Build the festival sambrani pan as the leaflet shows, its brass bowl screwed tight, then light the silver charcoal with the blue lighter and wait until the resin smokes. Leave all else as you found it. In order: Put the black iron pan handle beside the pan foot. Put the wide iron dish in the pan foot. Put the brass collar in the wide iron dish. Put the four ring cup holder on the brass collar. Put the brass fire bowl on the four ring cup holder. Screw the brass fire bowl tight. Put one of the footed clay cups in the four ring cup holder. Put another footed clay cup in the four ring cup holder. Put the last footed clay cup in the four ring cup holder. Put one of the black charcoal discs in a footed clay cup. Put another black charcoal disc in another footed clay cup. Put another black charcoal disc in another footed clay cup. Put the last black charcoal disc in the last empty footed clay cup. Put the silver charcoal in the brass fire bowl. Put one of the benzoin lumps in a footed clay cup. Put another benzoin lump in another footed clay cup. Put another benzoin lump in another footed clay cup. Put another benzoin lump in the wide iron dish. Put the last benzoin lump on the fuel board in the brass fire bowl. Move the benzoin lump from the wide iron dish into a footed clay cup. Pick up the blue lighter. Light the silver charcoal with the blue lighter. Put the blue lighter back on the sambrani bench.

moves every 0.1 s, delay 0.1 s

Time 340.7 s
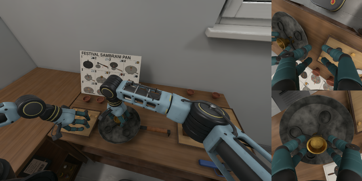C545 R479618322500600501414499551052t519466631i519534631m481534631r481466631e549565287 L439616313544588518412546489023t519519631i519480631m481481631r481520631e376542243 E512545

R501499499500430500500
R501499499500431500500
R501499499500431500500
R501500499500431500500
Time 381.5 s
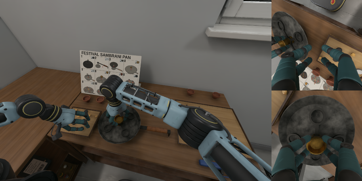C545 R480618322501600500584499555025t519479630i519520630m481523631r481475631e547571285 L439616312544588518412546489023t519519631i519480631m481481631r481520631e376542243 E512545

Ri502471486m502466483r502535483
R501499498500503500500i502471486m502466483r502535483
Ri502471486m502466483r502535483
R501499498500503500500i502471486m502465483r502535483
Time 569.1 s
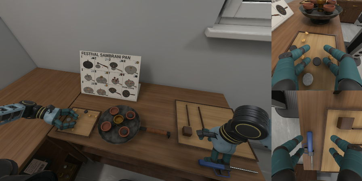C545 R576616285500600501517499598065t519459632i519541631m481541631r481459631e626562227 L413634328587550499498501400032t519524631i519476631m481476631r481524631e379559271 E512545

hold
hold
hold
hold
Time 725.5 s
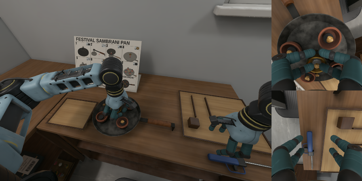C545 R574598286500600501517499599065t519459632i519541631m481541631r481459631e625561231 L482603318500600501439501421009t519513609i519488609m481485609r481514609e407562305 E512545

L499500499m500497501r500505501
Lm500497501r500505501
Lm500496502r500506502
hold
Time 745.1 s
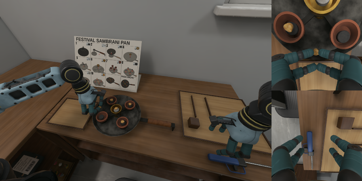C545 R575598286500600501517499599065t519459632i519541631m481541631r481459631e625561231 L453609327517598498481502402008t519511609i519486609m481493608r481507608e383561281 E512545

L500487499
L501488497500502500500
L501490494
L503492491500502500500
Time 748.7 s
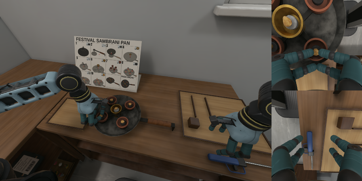C545 R575598286500600501517499599065t519459632i519541631m481541631r481459631e625561231 L458606314517598497475502403008t519511608i519487608m481493608r481507608e382559278 E512545

hold
Lt500499500i500501500m500501500r500499500
Lt500500501i500500501m500501500r500501500
Lt500502500i500498500m500498500r500502500
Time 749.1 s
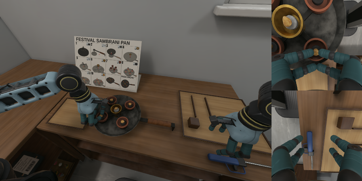C545 R575598286500600501517499599065t519459632i519541631m481541631r481459631e625561231 L458607314517598497475502403008t519511608i519487608m481493608r481507608e382559279 E512545

Lt500505500i500495500m500495500r500505500
Lt500506500i500495500m500494500r500505500
Li500495500
Li500497501
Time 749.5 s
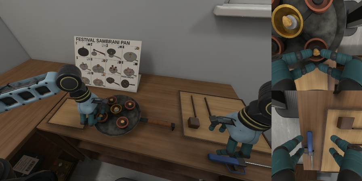C545 R575598286500600501517499599065t519459632i519541631m481541631r481459631e625561231 L458607314517598497475501403014t519514607i519484607m481489608r481511608e382559278 E512545

Lt500503502i500497502
Lt500503502i500496502
Lt500504502
hold
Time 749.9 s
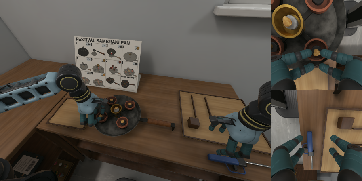C545 R575598286500600501517499599065t519459632i519541631m481541631r481459631e625561231 L458607314517598497475501403015t519515607i519483607m481487608r481513608e381559279 E512545

Lt500504502i500495503
Lt500504502
hold
Lt500505502i500494503
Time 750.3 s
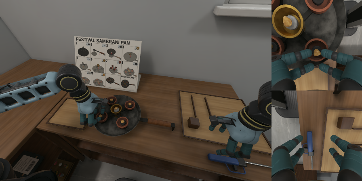C545 R575598286500600501517499599065t519459632i519541631m481541631r481459631e625561231 L458607314517598497475501403016t519515608i519483607m481487608r481513608e381559279 E512545

hold
Lt500505503i500493504
hold
L499500499
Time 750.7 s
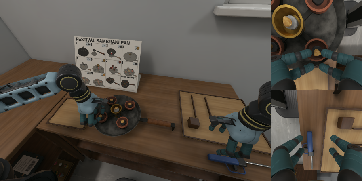C545 R575598286500600501517499599065t519459632i519541631m481541631r481459631e625561231 L458606314517598497475501403016t519516607i519483607m481487608r481513608e381559279 E512545

R500500499e500498500 L499498499i500492504e501495500
Re500494498 L500494499e500492501
Re500490497 L500489499t500505503e500488501
Re500487497 L500485500e501484501
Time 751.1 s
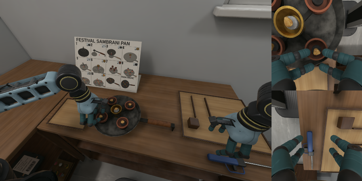C545 R574597281500600501516499599065t519459632i519541631m481541631r481459631e625559226 L457604308517598497476501403027t519520610i519477610m481487608r481513608e381556273 E512545

R500500499e500484496 L500480500t500498500i500502500m500498500r500503500e500480501
R500501499e500482496 L500477499t500496498i500507498m500497500e500478501
Re500482496 L500475499m500497501r500503501e500478501
Re500482497 L500474499e501477500
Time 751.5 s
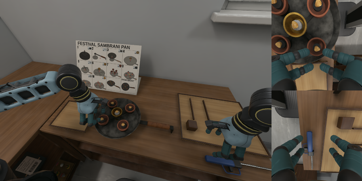C545 R577604287500600500516499599065t519459632i519541631m481541631r481459631e628561232 L460605314517599497476501403022t519518610i519480610m481485608r481515608e384558278 E512545

R500499499e500481497 L500473499e501476500
Re499480497 L500474499e500476500
Re499479497 L500476499r500501500e500474500
Re499481498 L500479499e500476500
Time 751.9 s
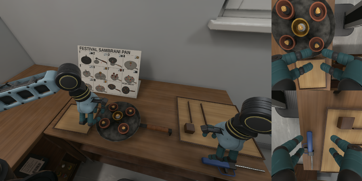C545 R576610286500600500515500599065t519459632i519541631m481541631r481459631e627561229 L458602312517599497477501403018t519517609i519483609m481484609r481516609e383556276 E512545

Re499484499 L500483499e500480500
R499499499 L499487499e500486500
L499491499
hold
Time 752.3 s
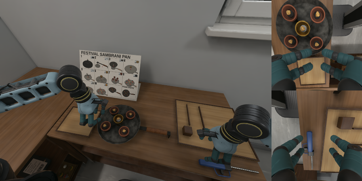C545 R576616285500600501517499598065t519459632i519541631m481541631r481459631e626562227 L459603314517599497475501403018t519517609i519483609m481484609r481517609e383555279 E512545

L500498499
hold
hold
R501502497t500511500i500488501m500488500r500512500
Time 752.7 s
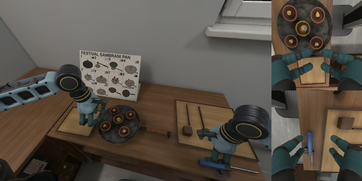C545 R576616285500600501517499598065t519459632i519541631m481541631r481459631e626562227 L459603314517599497475501403018t519517609i519483609m481484609r481517609e383555279 E512545

R502506495
R504512491t500511499i500488500m500488500r500512500
R505517488t500503499i500495499m500495499r500505499
R506522486t500507499i500489498m500490498r500510498
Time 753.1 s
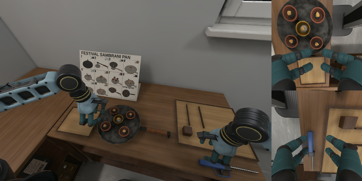C545 R577619284500600501517499598043t519471631i519530631m481530631r481470631e626561226 L459603314517599497475501403018t519517609i519483609m481484609r481517609e383555279 E512545

R506524485t500502500i500497500m500497500r500503500
R506525485t500506499i500491498m500491498r500509498
R505525487t500499501i500503501m500502501r500498501
R504526490
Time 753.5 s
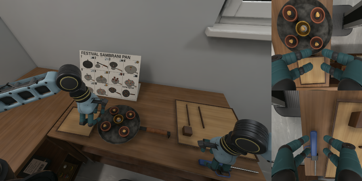C545 R579627279500600501517499598031t519475630i519523630m481523630r481477630e626560221 L459603314517599497475501403018t519517609i519483609m481484609r481517609e383555279 E512545

R503525493t500497501
R501523495
R500519497i500501500
R500514498
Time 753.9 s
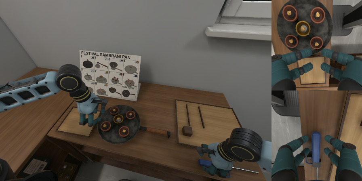C545 R579635277500600501517499599038t519473631i519527631m481526631r481473631e626561219 L459603314517599497475501403018t519517609i519483609m481484609r481517609e383555280 E512545

R500509499
hold
R500502499
hold
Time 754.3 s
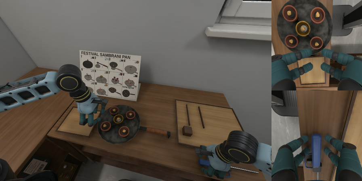C545 R579638277500600501517499598038t519473631i519527631m481527631r481473631e626562220 L459603314517599497475501403018t519517609i519483609m481484609r481517609e383555279 E512545

hold
hold
Rt500506500i500495500m500495500r500505500
hold
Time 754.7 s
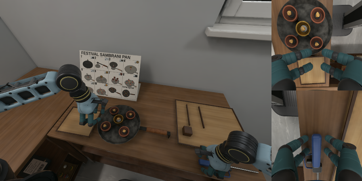C545 R579638277500600501517499598038t519473631i519527631m481526631r481473631e626562220 L459603314517599497475501403018t519517609i519483609m481484609r481517609e383555280 E512545

Rt500506500i500495500m500495500r500505500
Rt500506500i500495500m500495500r500505500
Rt500506500i500495500m500495500r500505500
Rt500506500i500495500m500495500r500505500
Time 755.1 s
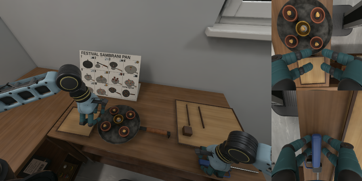C545 R579638277500600501517499598022t519482632i519520631m481520631r481480631e626562220 L459603314517599497475501403018t519517609i519483609m481484609r481517609e383555280 E512545

Rt500501500i500499500m500495500r500505500
Rt500507497i500490497m500491497r500509497
Rt500518492i500474488m500475488r500524489
Rt500527485i500461476m500462476r500537477
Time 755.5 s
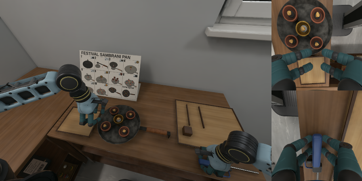C545 R579638277500600501517499598019t519484631i519519631m481518631r481482631e626562220 L459603314517599497475501403018t519517609i519483609m481484609r481517609e383555280 E512545

Rt500528484i500458473m500460473r500540474
Rr500539474
hold
Ri500459473
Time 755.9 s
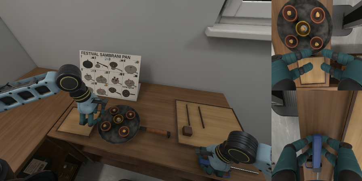C545 R579638277500600501517499598017t519485630i519518631m481517631r481484630e626562220 L459603314517599497475501403018t519517609i519483609m481484609r481517609e383555280 E512545

hold
hold
Lt500501503i500499503m500498503r500502503
Lt500511513i500489513m500488513r500512513
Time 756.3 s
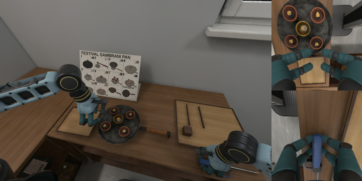C545 R579638277500600501517499598017t519485630i519518631m481517631r481484630e626562220 L459603314517599497475501403018t519517609i519483609m481484609r481517609e383555279 E512545

Lt500528521i500471522m500470522r500530522
Lt499539519i500458519m500458519r500541519
Lt500537509i500463510m500463510r500537510
Lt500522501i500478502m500478502r500521502
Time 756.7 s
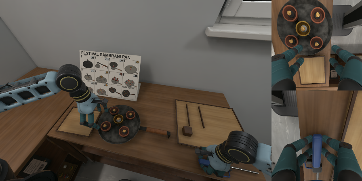C545 R579638277500600501517499598017t519485630i519518631m481517631r481484630e626562220 L459603314517599497475501403095t518556632i519445632m481446632r481554632e383555280 E512545

Lt500510499i500488499m500488499r500512499
hold
hold
R500492499t500526486 L500497499501501499500t500495500i500505500m500505500r500495500
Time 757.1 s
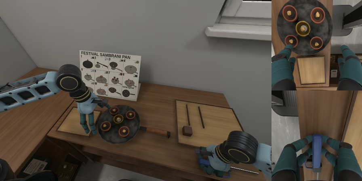C545 R579638277500600501517499598017t519485630i519518631m481517631r481484630e626562220 L459603314517599497475501403112t518566631i519434631m481434631r481566631e383555280 E512545

R499483499 L500495499502503497500i500505500m500505500r500495500
R497469499 L500491499504505495500i500505500m500505500r500495500
R493458501500500501500 L500488499505507493500t500499500i500504501m500503501r500496501
R485453505501500505500 L500485499506509491500t500497501i500506502m500506502r500494502
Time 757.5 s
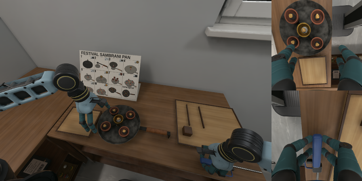C545 R579630277500600501517499598017t519485630i519518631m481517631r481484630e626560219 L460600314521598499470506405105t518561631i519440631m481440631r481560631e381553277 E512545

R476453508502500509500 L500483500507510490500t500498501i500503501m500503501r500497501
R468455511502501512500 L500483500507510489500t500497501i500504501m500504501r500496501
R464456513502501514500 L500482499507510489500
R462457515502501515500e499502521 L500483499507510490500i500502500m500502500
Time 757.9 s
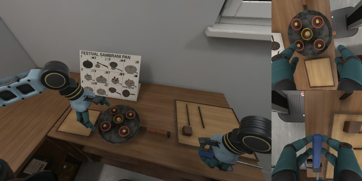C545 R571617280491600503518498598017t519485630i519518631m481517631r481484630e627558220 L460595314531595503462516409099t518559632i519443633m481443633r481556633e379551272 E512545

R461457515503500515500 L500483499507510490500
R461458515503500515500 L500483500507510490500
R461458515503500515500 L500483499507510489500t500502498i500495498m500495498r500505498
R461457516503501515500 L501483499507510489500
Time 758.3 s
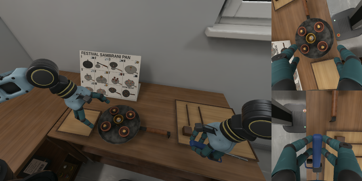C545 R558603286475597507519498598017t519485630i519518631m481517631r481484630e626559227 L460590314542590506454527415097t518558633i519445633m481445633r481555633e377548265 E512545

R462457516503501515500 L501483499507510489500t500502499
R464459515503501517500 L501483500507510490500
R467462514504500519500 L502484500507511490500i500499500m500499500
R471465513504500520500 L503484499506511490500
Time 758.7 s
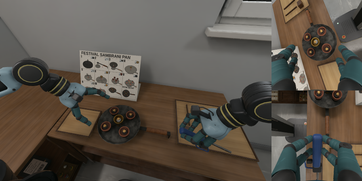C545 R546589291459591510520498598017t519485630i519518631m481517631r481484630e624561237 L461584314554584508449540424104t518560631i519440631m481440631r481560631e376546259 E512545

R473467512504500521500 L504484498507510489500
R475468513504500521500 L504485498507510489500
R475469514505501521500 L505485498507510489500
R475469514505501522500 L506485498507510490500
